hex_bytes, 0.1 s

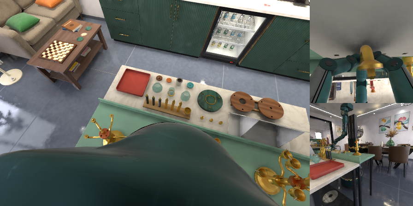R 353 913 102, 12 72 68, -74 -39 54, 10, tips 0 -8 152, 10 6 154, -18 10 152. Base. Camera 1719, 0 89 46, 100 0 0

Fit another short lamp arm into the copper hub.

800800800800800800FFF8007D281C7E97EC7F5800800800800800800
